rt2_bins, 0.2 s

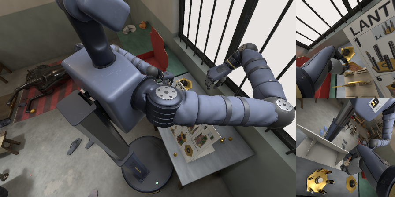R 439 -246 1123, -2 7 -100, -79 61 6, 7, tips 15 31 125, 16 62 125, 6 43 74, -10 40 66, -21 39 60. L 440 36 962, 7 -2 -100, -96 27 -7, 0, tips 15 -39 124, 17 -51 126, 7 -43 66, -10 -41 58, -21 -40 53. Base. Camera -107 -386 1733, 37 48 -79, 66 -74 -14

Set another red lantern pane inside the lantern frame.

0 128 128 128 128 128 128 236 128 128 128 128 128 128 128 128 128 128 128 128 128 128 128 140 131 142 128 128 170 255 129 128 128 128 128 128 128 128 127 128 127 127 128 128 127 128 128 128
